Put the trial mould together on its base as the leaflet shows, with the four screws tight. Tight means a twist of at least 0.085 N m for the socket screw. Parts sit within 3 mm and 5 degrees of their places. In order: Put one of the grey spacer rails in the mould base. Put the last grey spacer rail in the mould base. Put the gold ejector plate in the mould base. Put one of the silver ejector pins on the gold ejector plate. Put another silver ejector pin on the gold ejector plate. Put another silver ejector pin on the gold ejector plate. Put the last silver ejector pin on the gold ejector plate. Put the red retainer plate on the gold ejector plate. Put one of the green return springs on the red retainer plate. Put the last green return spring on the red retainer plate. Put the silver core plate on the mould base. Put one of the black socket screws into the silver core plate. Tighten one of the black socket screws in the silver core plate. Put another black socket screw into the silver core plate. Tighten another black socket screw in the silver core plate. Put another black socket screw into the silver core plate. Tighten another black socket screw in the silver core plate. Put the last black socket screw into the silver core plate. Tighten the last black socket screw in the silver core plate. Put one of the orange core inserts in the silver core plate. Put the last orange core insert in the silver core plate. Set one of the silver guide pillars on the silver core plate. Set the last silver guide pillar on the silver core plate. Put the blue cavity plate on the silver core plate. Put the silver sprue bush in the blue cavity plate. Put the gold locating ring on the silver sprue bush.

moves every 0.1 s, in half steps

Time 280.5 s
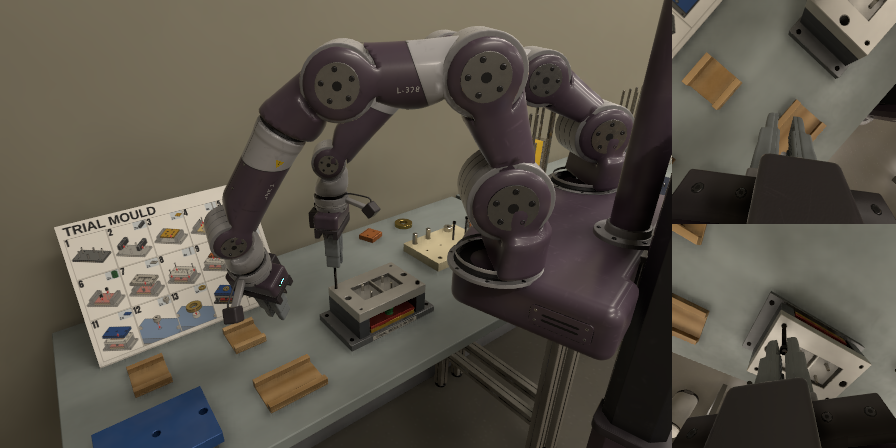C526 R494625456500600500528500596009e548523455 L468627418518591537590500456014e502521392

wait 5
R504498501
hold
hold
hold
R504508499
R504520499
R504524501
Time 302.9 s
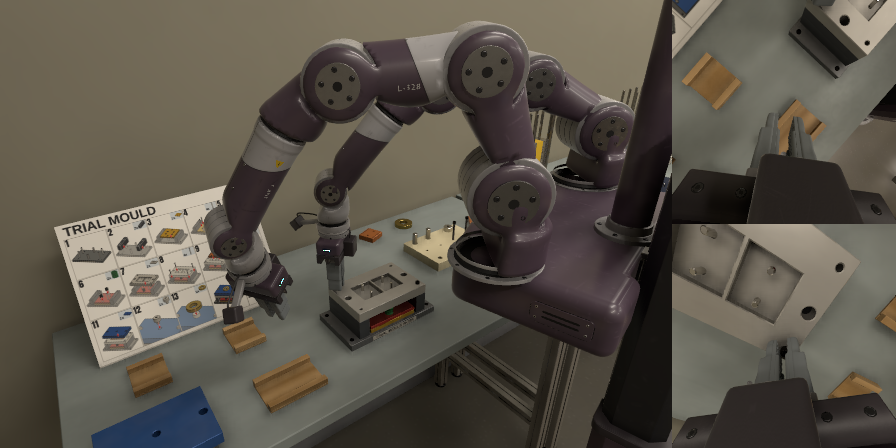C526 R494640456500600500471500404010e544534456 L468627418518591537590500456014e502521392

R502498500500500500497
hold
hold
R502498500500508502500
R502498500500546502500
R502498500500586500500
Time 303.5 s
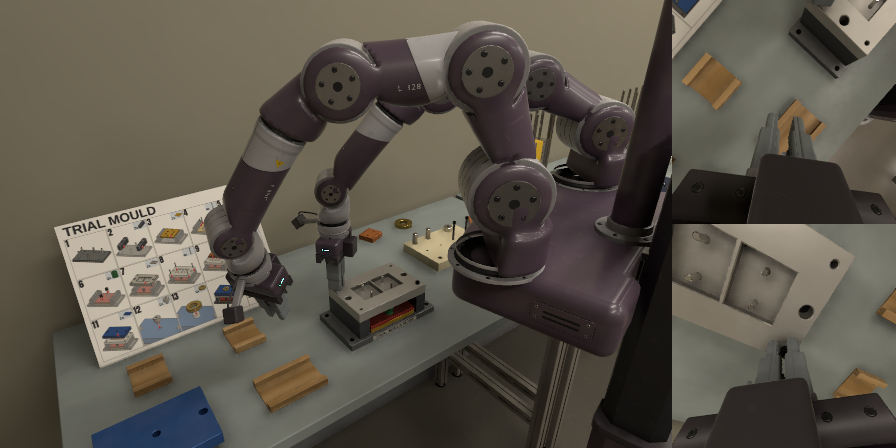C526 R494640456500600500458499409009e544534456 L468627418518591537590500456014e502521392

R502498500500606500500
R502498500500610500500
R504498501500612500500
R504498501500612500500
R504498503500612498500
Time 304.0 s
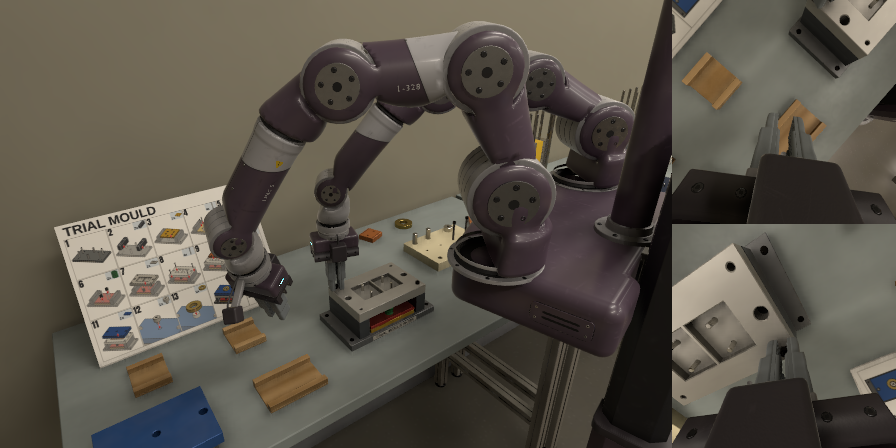C526 R494640456500600500401500485009e544534456 L468627418518591537590500456014e502521392

R504498503500612498500
R506498503500612500500
R506498503500612500500
R506498501500610498500
R506498501500612498500
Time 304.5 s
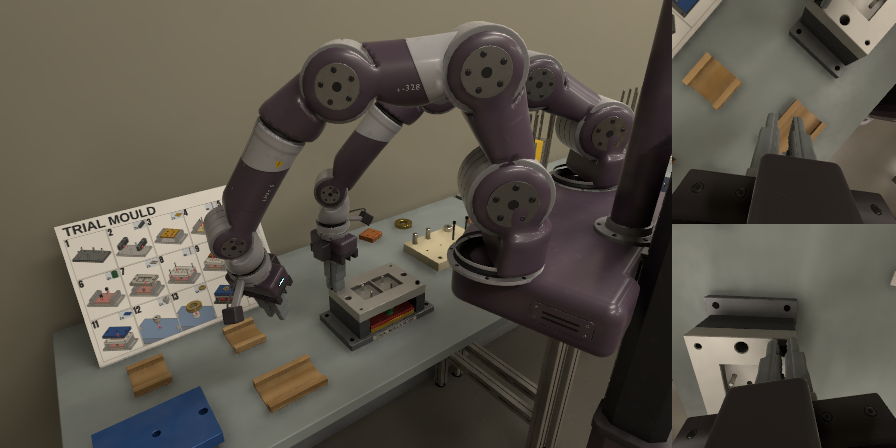C526 R494640456500600500436500576009e544534456 L468627418518591537590500456014e502521392

R506498501500612498500
R506498501500610500500
R506498501500610500500
R506498499500612498500
R506498499500612498500
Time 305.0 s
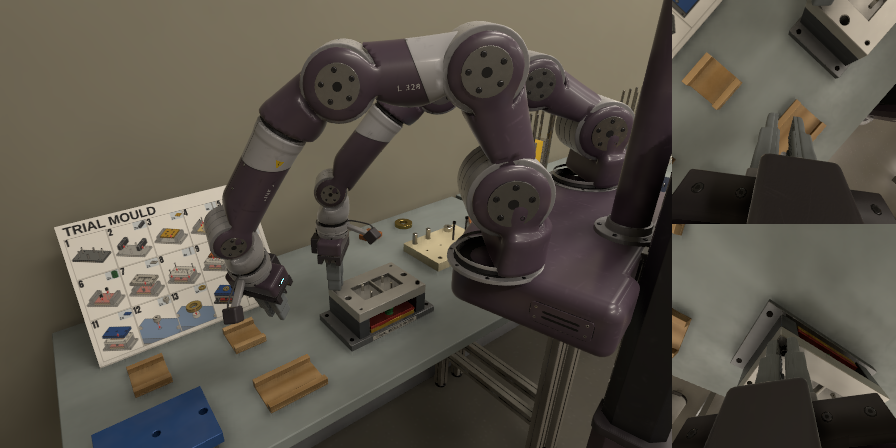C526 R494640456500600500522500598009e544534456 L468627418518591537590500456014e502521392

R506498499500612500500
R506498499500612500500
R506498499498612500500
R506498499498610500500
R504498499500610500500
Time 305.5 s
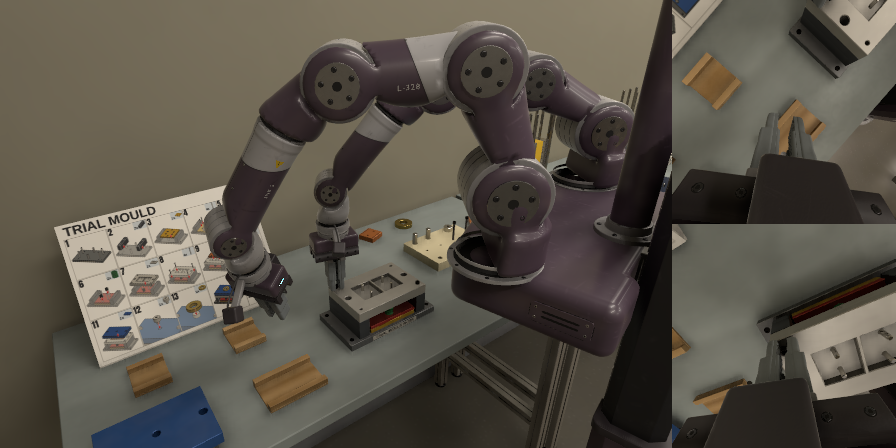C526 R494640456500600500598500522009e544534456 L468627418518591537590500456014e502521392

R504498499500612500500
R504498499500612500500
R504498499498612500500
R504498499498612500500
R504498499500612500500
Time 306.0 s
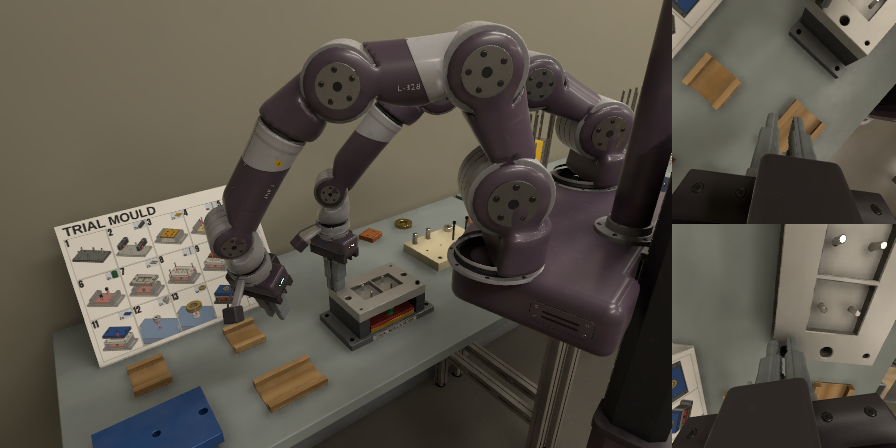C526 R494640456500600499570500428009e544534456 L468627418518591537590500456014e502521392

R504498501500604500506
R504498501500566500500
R504498501500524500500
R502498498500504500500
R502498498500492500500
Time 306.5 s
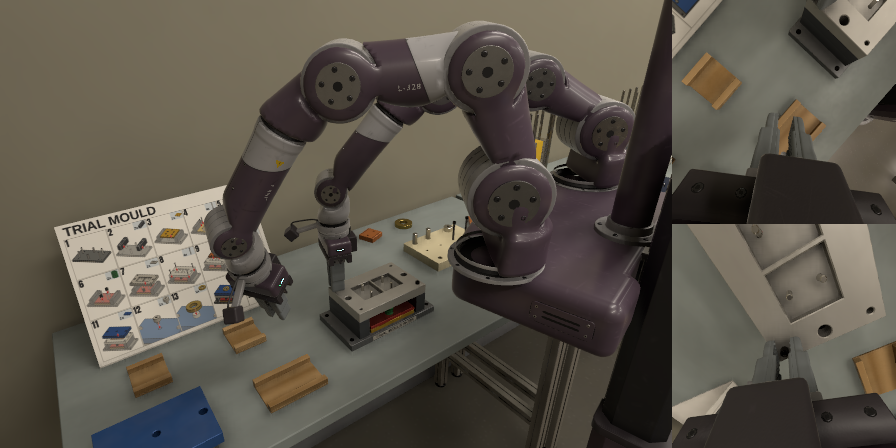C526 R494640456500600500527500404015e544534456 L468627418518591537590500456014e502521392

R502498500500454500500
R502498500500414500500
R502498500500392500500
R502498500500388500500
R504498501500388502500
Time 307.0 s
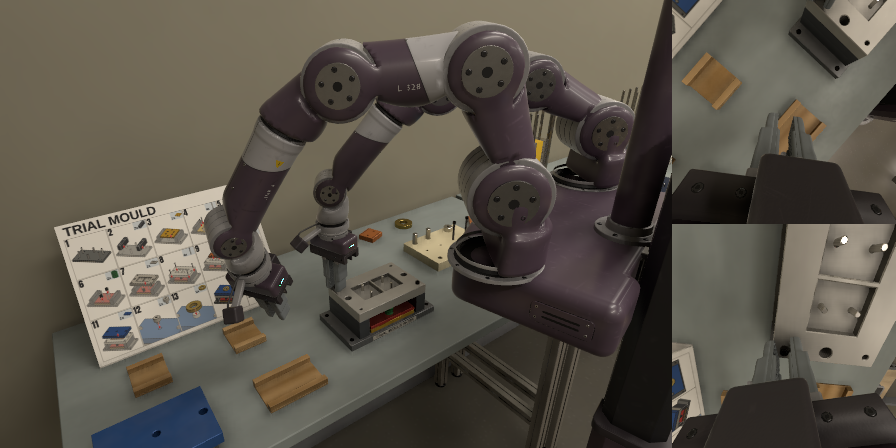C526 R494640456500600500584500445015e544535456 L468627418518591537590500456014e502521392

R504498501500388502500
R504498501500388500500
R502498500500388500500
R502498498500388500500
R502498498500388500500
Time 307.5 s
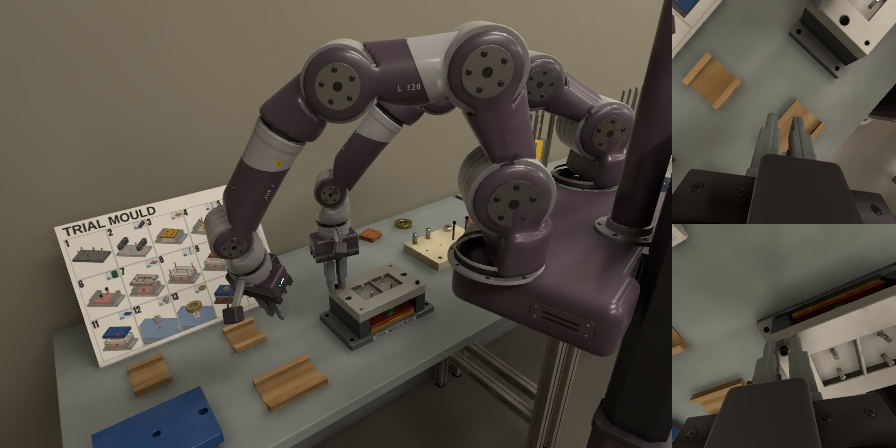C526 R494640456500600500590500543015e544535456 L468627418518591537590500456014e502521392

R502498498500388500500
R504498501500390500500
R504498501500388500500
R504498501500388500500
R502498500500388500500
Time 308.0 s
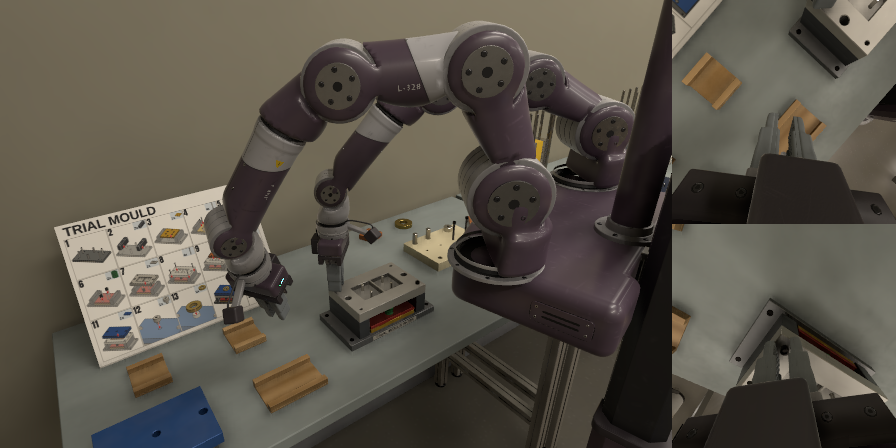C526 R494640456500600500510500599015e544535456 L468627418518591537590500456014e502521392

R502498500500388500500
R502498500500390500500
R504498501500390500500
R504498501500390502500
R504498501500388502500
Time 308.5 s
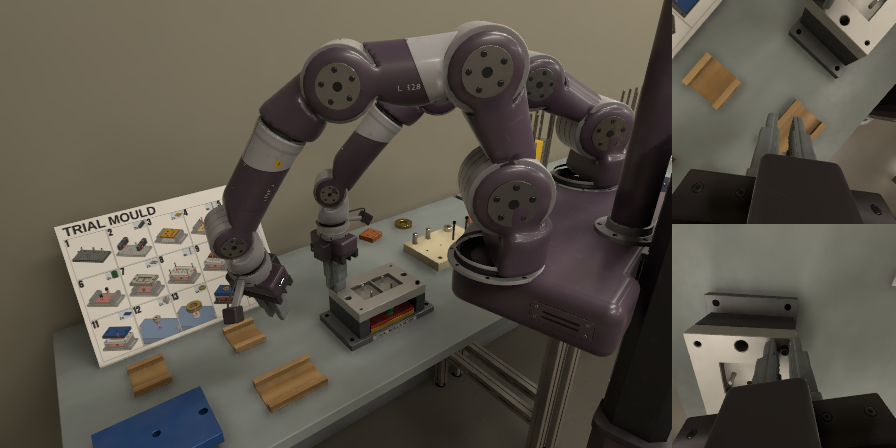C526 R494640456500600499421500561015e544535456 L468627418518591537590500456014e502521392

R504498501500388500500
R502498500500388500500
R502498498500388502500
R502498498500388502500
R504498501502388500500
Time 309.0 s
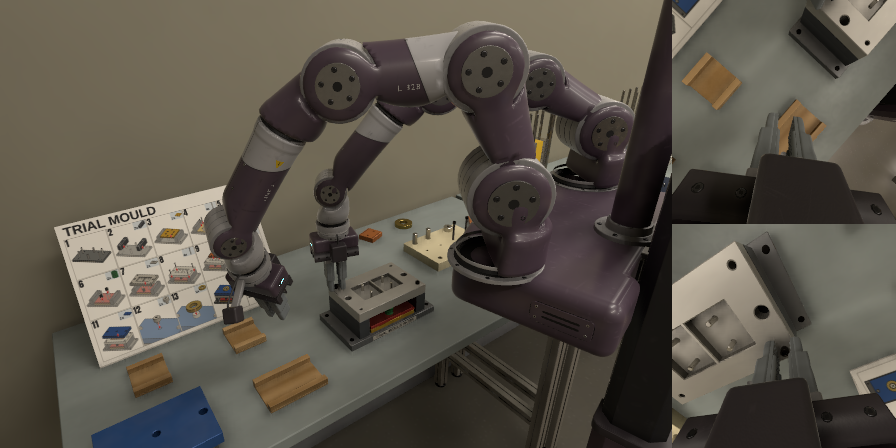C526 R494640456500600499407500464015e544535456 L468627418518591537590500456014e502521392

R504498501502388500500
R504498499500390502500
R504498499498396502500
R504498501500432500500
R502498500500474500500
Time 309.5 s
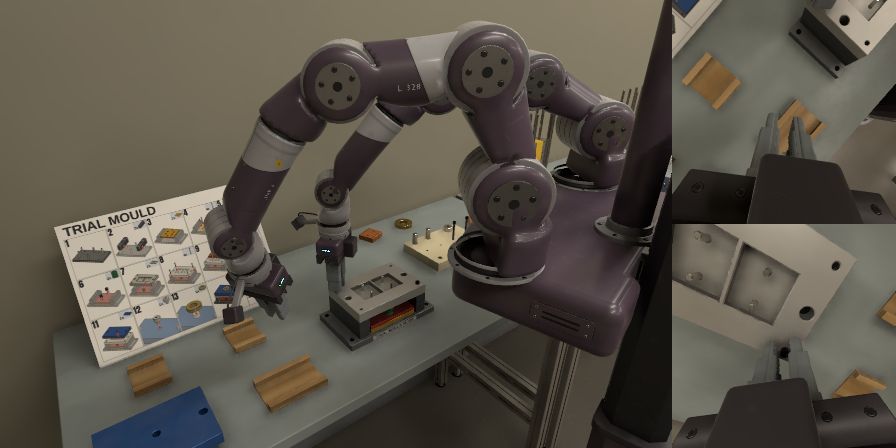C526 R494640456500600500470500405015e544535456 L468627418518591537590500456014e502521392

hold
R502498500
R504498501500502500493
hold
hold
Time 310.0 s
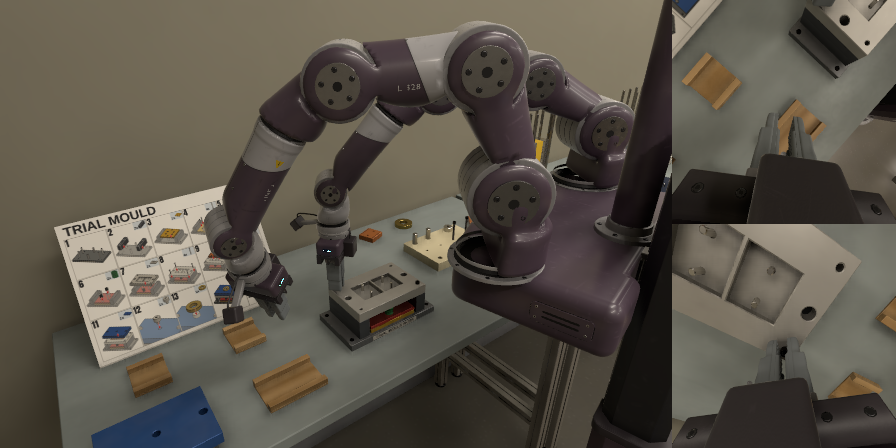C526 R494640456500600500471500404009e544535456 L468627418518591537590500456014e502521392

hold
R502498500500506500500
R502498500500544500500
R502498500500586500500
R502498500500608500500
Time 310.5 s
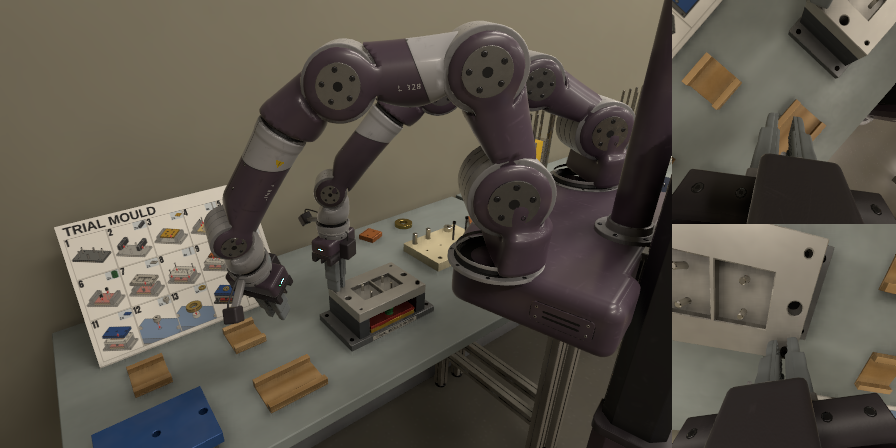C526 R494640456500600500435500424009e544535456 L468627418518591537590500456014e502521392

R502498502500612500500
R502498502500612500500
R504498503502612500500
R504498503502612500500
R504498503500610500500
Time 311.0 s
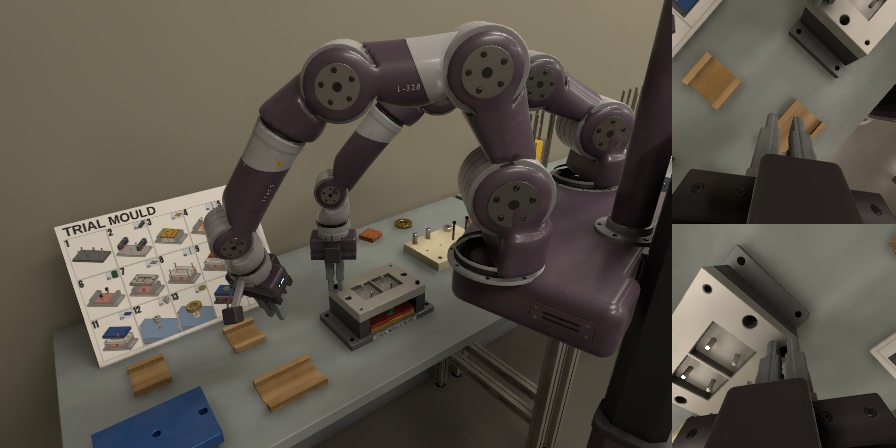C526 R494640456500600500401500516009e544535455 L468627418518591537590500456014e502521392

R504498503500610500500
R504498501500612500500
R504498501500612498500
R504498501500612498500
R504498501500612500500
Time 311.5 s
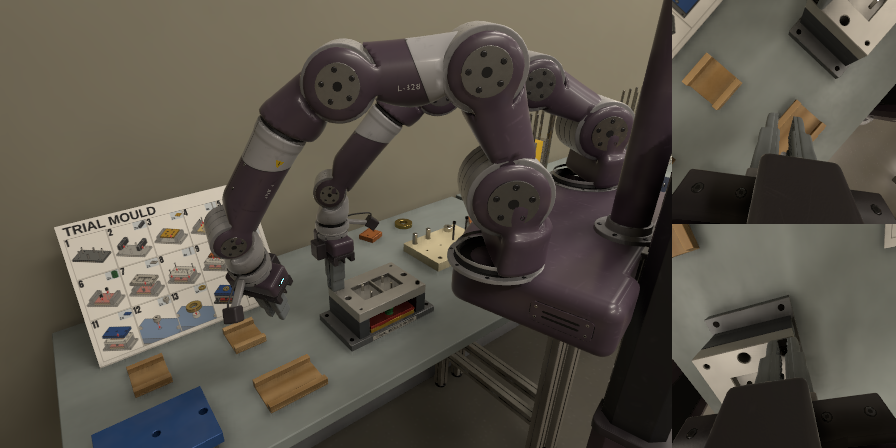C526 R494640456500600500453500588009e544535456 L468627418518591537590500456014e502521392

R504498501500612500500
R504498501500612500500
R504498501500612500500
R504498501500612500500
R504498501500612500500
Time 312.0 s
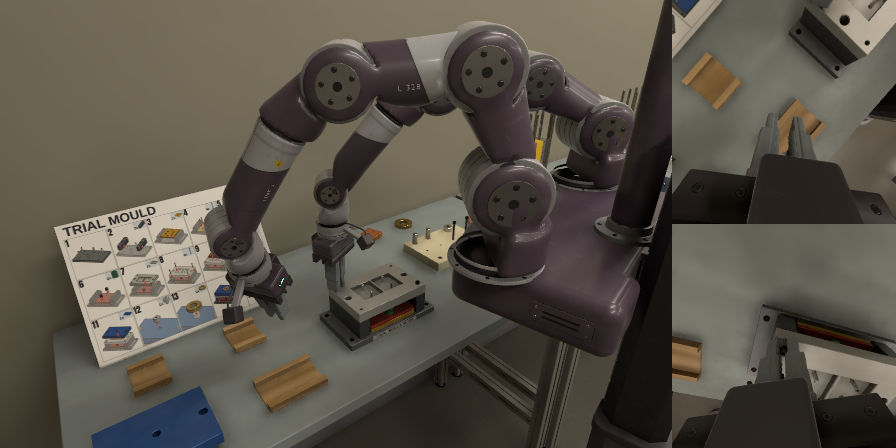C526 R494640456500600500559500581009e544535456 L468627418518591537590500456014e502521392

R504498501500610500500
R504498501500612500500
R504498501500612500500
R504500501500612500500
R504500501500612500500
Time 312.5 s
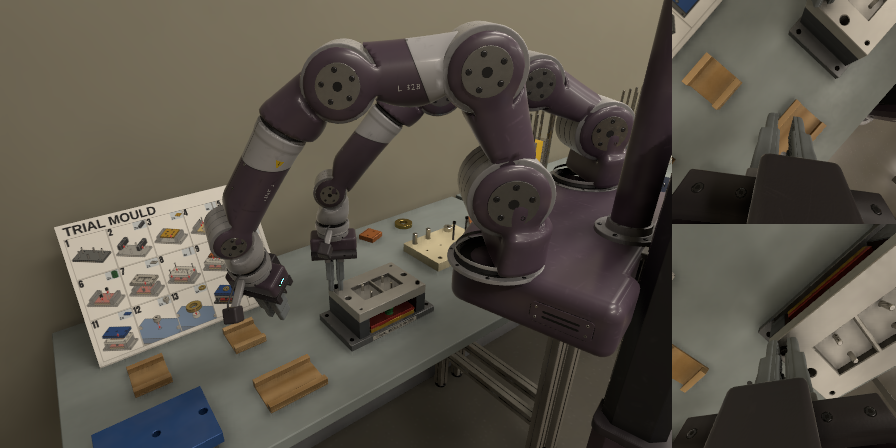C526 R494641456500600500600500492009e544535456 L468627418518591537590500456014e502521392

R504498501500612500500
R504498501500610500500
R504498501500610500500
R504498499500610500500
R504498499500604500506
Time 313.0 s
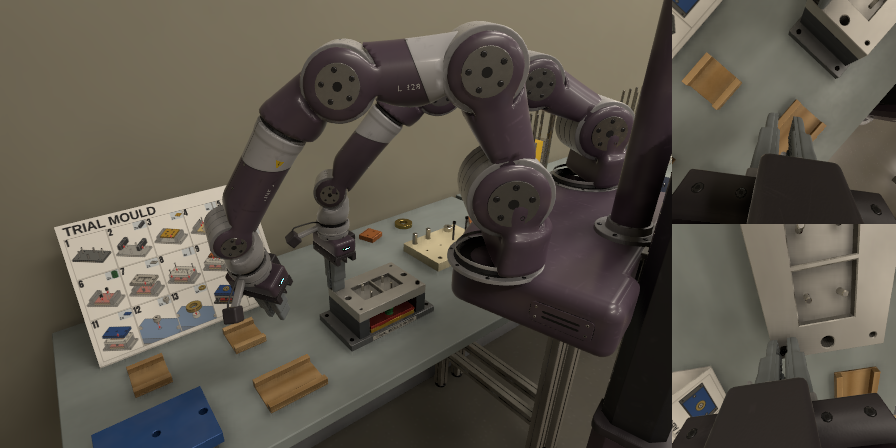C526 R494641456500600499545500411009e544535456 L468627418518591537590500456014e502521392

R504498499500568500500
hold
R502498500500504500500
R502498500500492500500
R502498500500454500500
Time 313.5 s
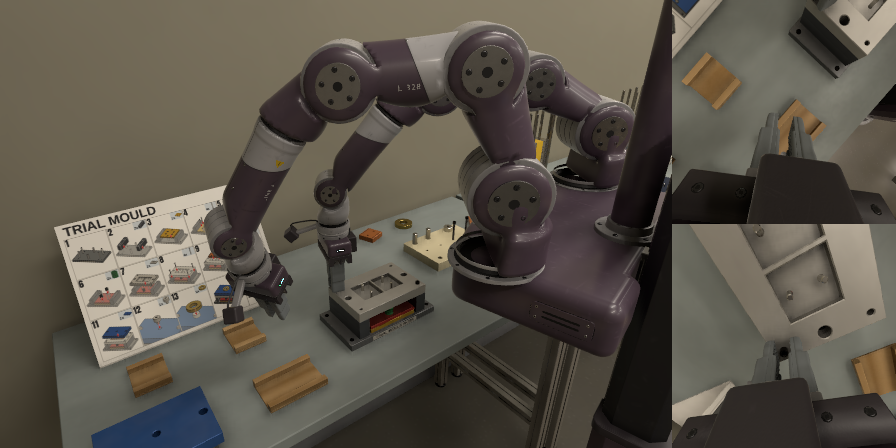C526 R494641456500600499532499405015e544535456 L468627418518591537590500456014e502521392

R502496500500414500500
R502496500500392502500
R502498500500386502500
R504498501500388500500
R504498501500388500500
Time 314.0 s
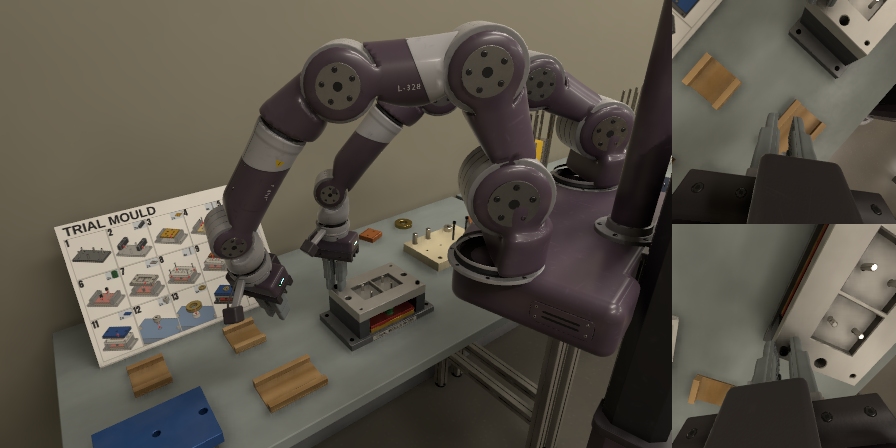C526 R494640456500600500596500473015e544535456 L468627418518591537590500456014e502521392

R502498500500388500500
R504498501500388502500
R504498499500388502500
R502498498500388500500
R502498500500388500500
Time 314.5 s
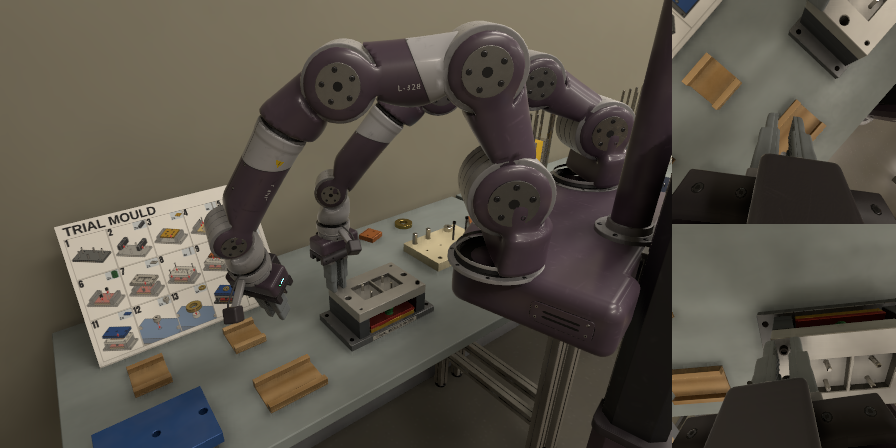C526 R494640456500600500579500561015e544535455 L468627418518591537590500456014e502521392

R502498500500390500500
R502498500500388500500
R502498500500386500500
R504498501500388500500
R504498501500390500500
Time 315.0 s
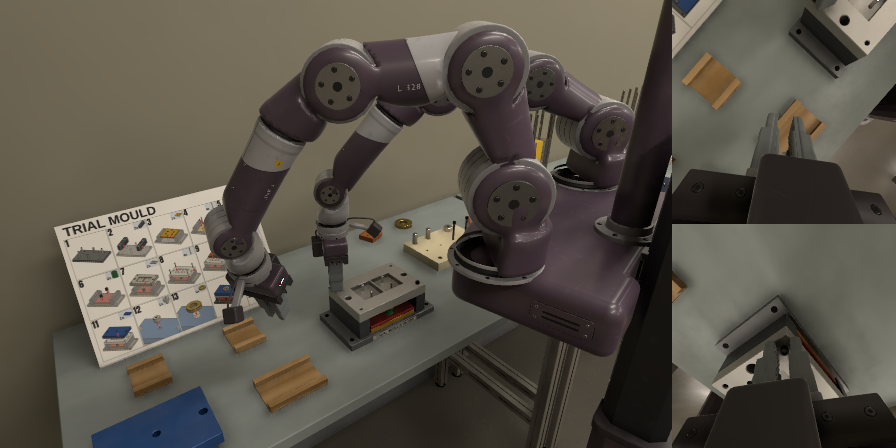C526 R494641456500600500480501598015e544535456 L468627418518591537590500456014e502521392

R502498500500390500500
R502498500500388502500
R502498500500390502500
R504498501500388500500
R504498501502388500500
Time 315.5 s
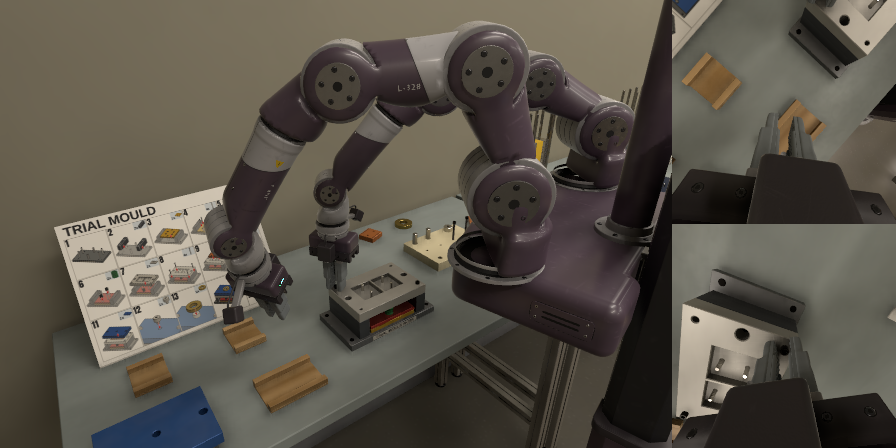C526 R494641456501600500406501534015e544535456 L468627418518591537590500456014e502521392

R502498500500388502500
R502498498500388502500
R504498501500388500500
R504498501500388500500
R502498500500388502500
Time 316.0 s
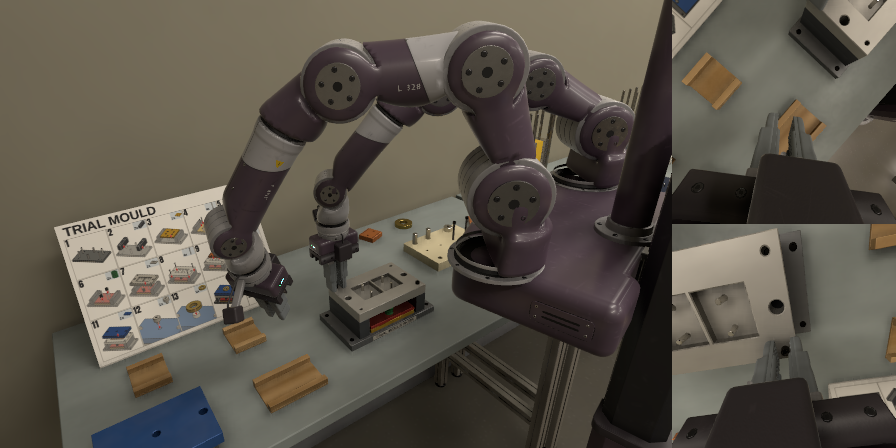C526 R494641456500600500422500437015e544535456 L468627418518591537590500456014e502521392

R502498500500390502500
R504498499500396500500
R504498499500434500500
R502498500500474502500
hold
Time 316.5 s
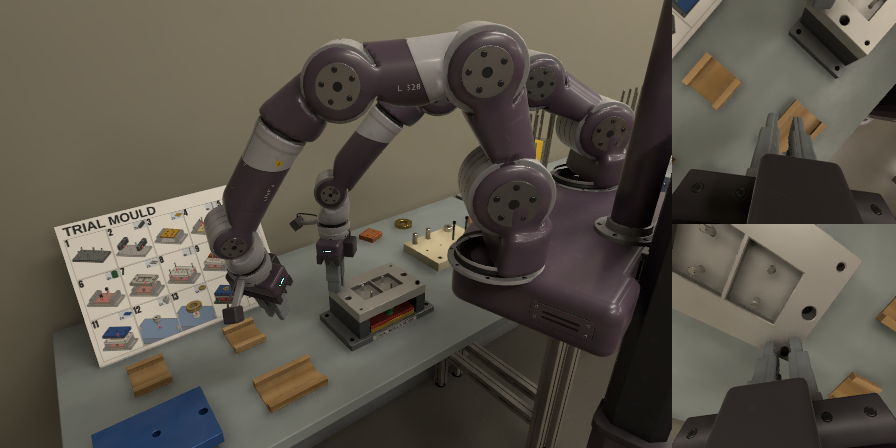C526 R494641456500600500472500404015e544535456 L468627418518591537590500456014e502521392

R504498501
R504498501500502500493
hold
R504498501500508500500
R504498501500546500500
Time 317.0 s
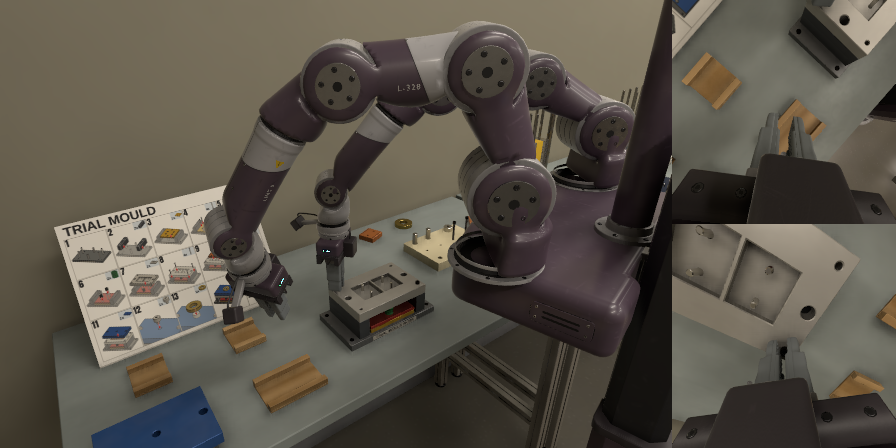C526 R494641456500600500466499406009e545535456 L468627418518591537590500456014e502521392

R504498501500586500500
R504498501500608498500
R504498503500610498500
R504498503500610500500
R504498503500612500500
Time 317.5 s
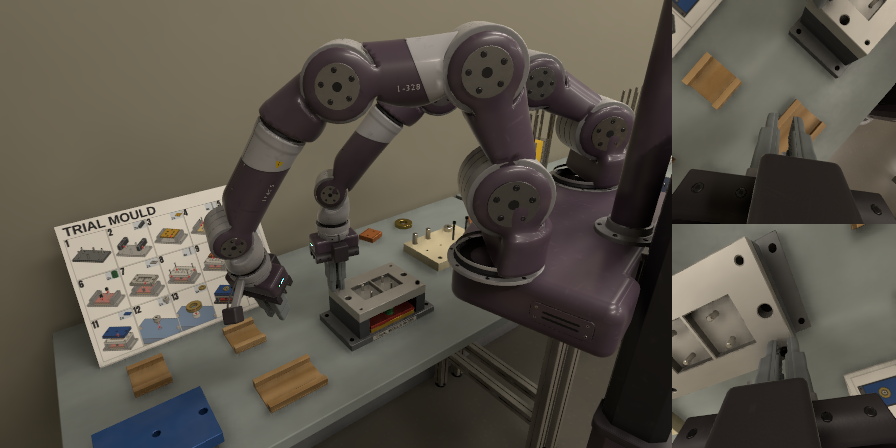C526 R494641456500600499403500475009e544535456 L468627418518591537590500456014e502521392

R504498503500612500500
R504498501500612498500
R504498501500610498497
R504498501500612498500
R506498501502612500500
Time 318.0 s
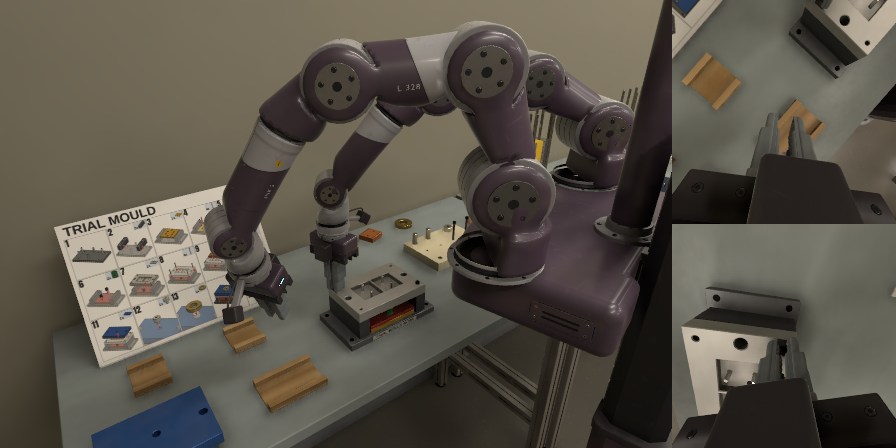C526 R494641456500600499422500562009e544535456 L468627418518591537590500456014e502521392

R506498501502612500500
R506498499500610498500
R504498499498612498500
R504498499498612500500
R504498499500612500500
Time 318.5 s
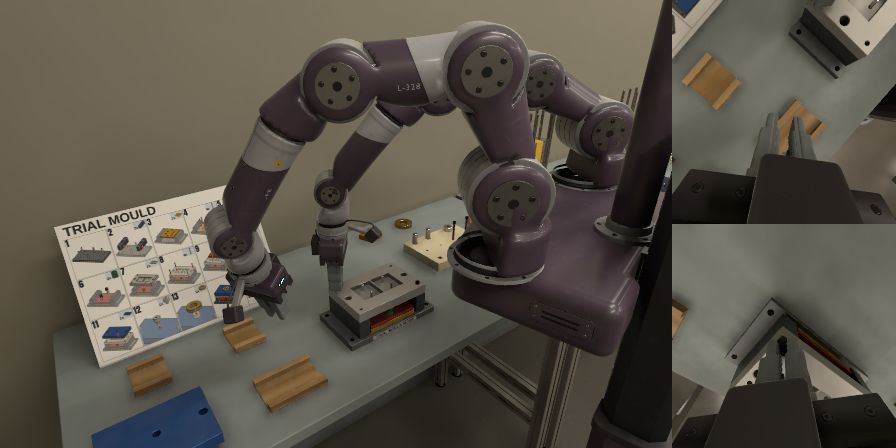C526 R494641456500600500522500598009e544535456 L468627418518591537590500456014e502521392

R504498501500612500500
R504498501500614500500
R504498501500612500500
R504498501500612500500
R504498501500610500500
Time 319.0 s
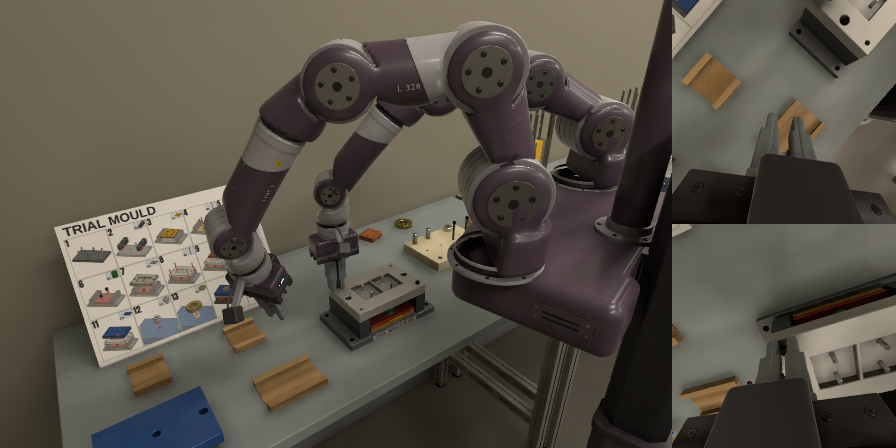C526 R494641456500600500595500532009e544535455 L468627418518591537590500456014e502521392

R504498501500612500500
R504498501500614500500
R504498501500612500500
R504498501500612500500
R504498499500612500500
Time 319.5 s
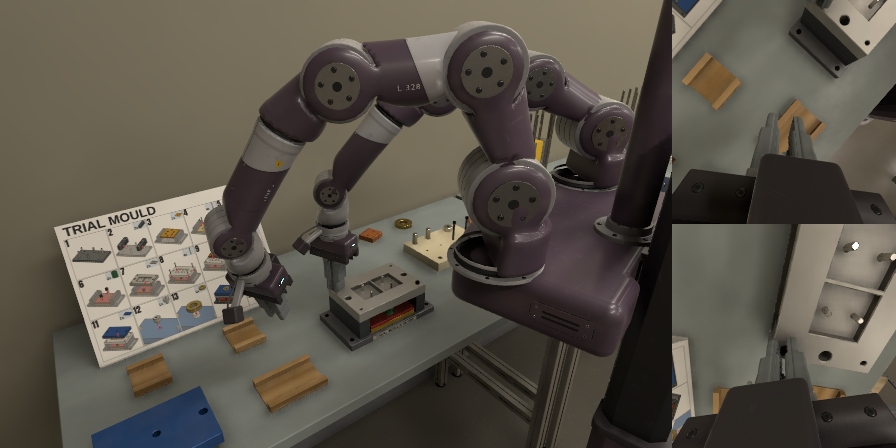C526 R494641456500600500577500436009e544535456 L468627418518591537590500456014e502521392

R504498499500612500500
R504498501500604500506
R504498501500564500500
R504498501500526500500
hold
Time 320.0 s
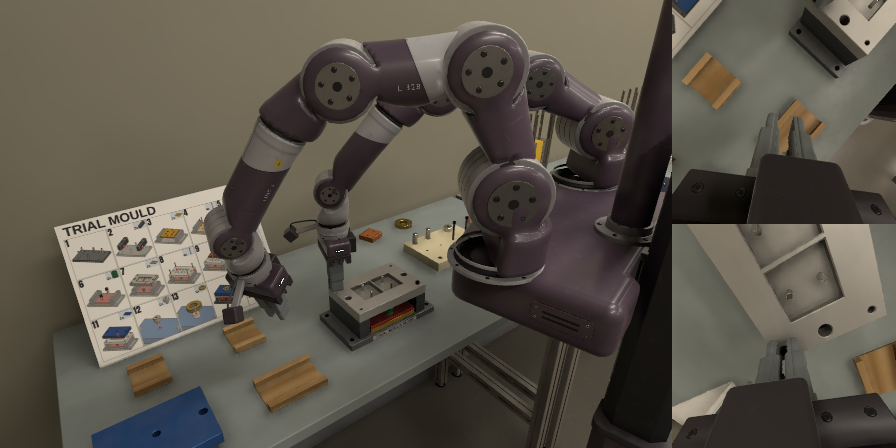C526 R494641456500600500526500404011e544535456 L468627418518591537590500456014e502521392

hold
hold
R502498498500492500500
R502498498500454500500
R502498500500414502500
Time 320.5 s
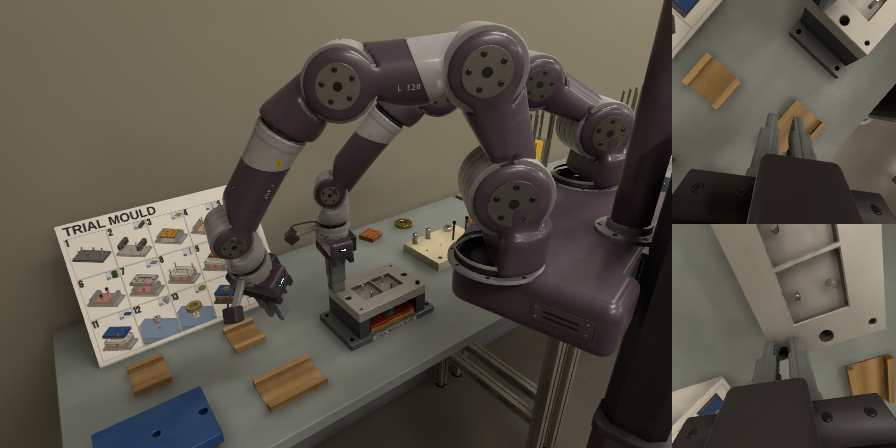C526 R494641456500600500547500412015e544535456 L468627418518591537590500456014e502521392

R502498500500392502500
R504496501500388500500
R504498501500388500500
R502498500500388500500
R502498500500390500500
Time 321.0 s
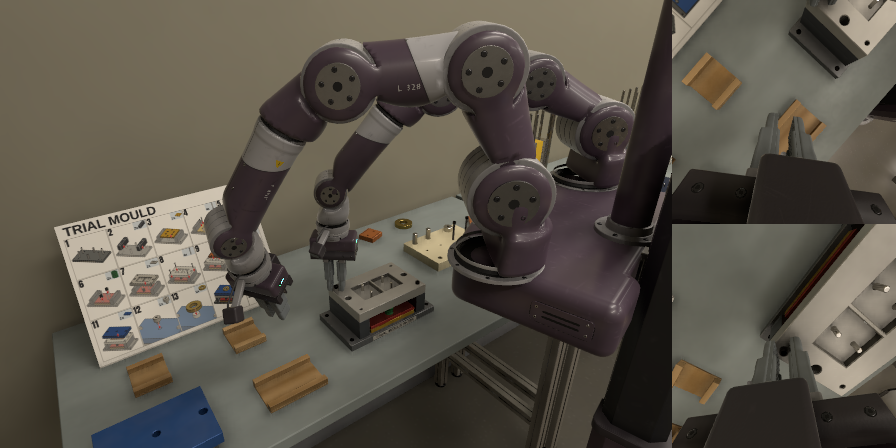C526 R494641456500600500600500494015e544535456 L468627418518591537590500456014e502521392

R502498500500388500500
R502498500500390502500
R502498500500388500500
R504498501500388500500
R504498501500388500500
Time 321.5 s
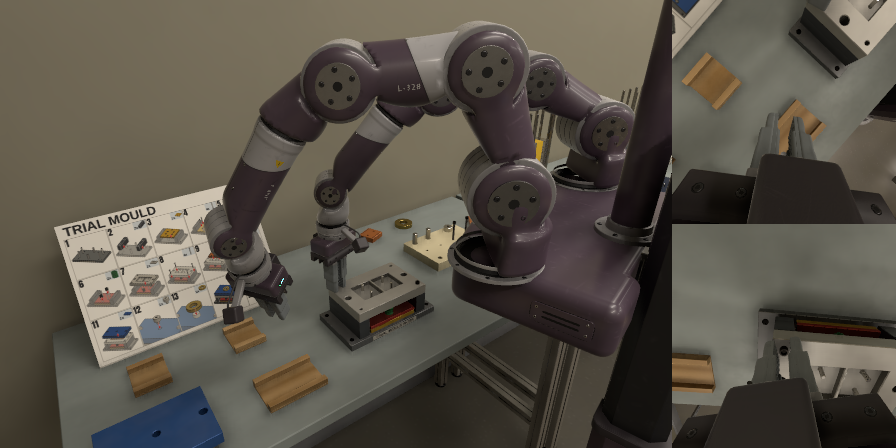C526 R494641456500600500557500582015e544535456 L468627418518591537590500456014e502521392

R502498500500388500500
R502498498500388500500
R502498498500388500500
R502498500500390500500
R504498501500390500500
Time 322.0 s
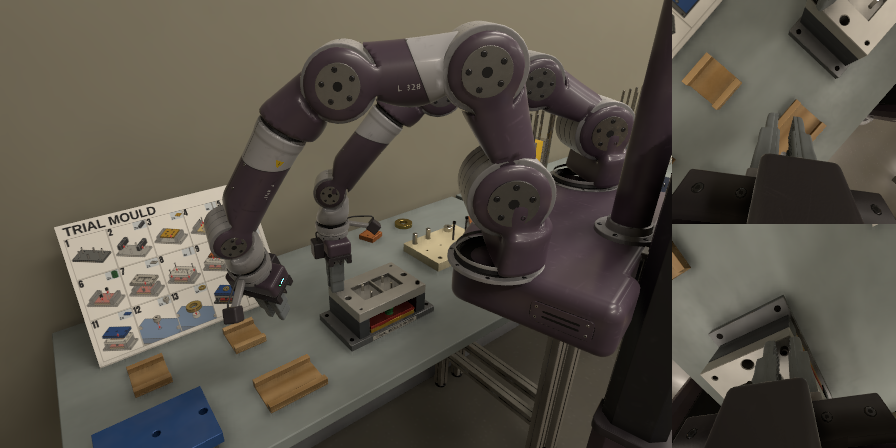C526 R494641456500600500460500592015e544535456 L468627418518591537590500456014e502521392

R504498501500388500500
R502498500500388500500
R502498500500388502500
R502498500500388502500
R504498501500388500500
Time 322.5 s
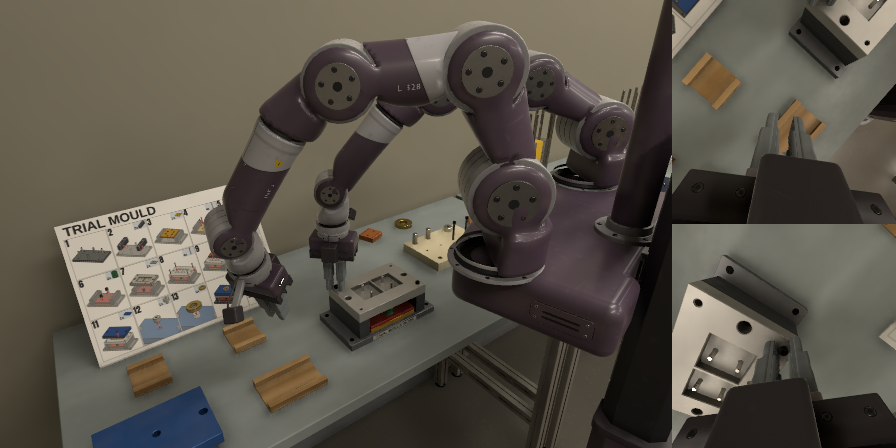C526 R494641456500600500401500514015e544535456 L468627418518591537590500456014e502521392

R504498501500388500500
R502498500500388502500
R502498500500390502500
R504498499500388500500
R504498499500388500500
